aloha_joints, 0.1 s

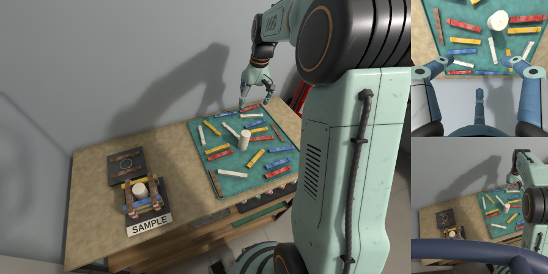R joints 20 23 85 3 65 -80, 498 -182 1077, 1 0 -100, 53 85 1, 93, tips 0 -60 146, 45 26 146, -45 26 146. Torso joints 287. Base. Head -22 51. Camera 42 182 1533, 59 -23 -77, -37 -93 0
[0.357, 0.404, 1.485, 0.054, 1.126, -1.394, 0.65, 0.000, -0.060, 0.146, 0.045, 0.026, 0.146, -0.045, 0.026, 0.146, 0.287, 0.000, 0.000, 0.000, -0.378, 0.886]

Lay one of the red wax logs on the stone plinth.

[0.370, 0.480, 1.420, 0.054, 1.106, -1.251, 0.52, 0.000, -0.052, 0.146, 0.035, 0.020, 0.146, -0.035, 0.020, 0.146, 0.287, 0.000, 0.000, 0.000, -0.377, 0.885]
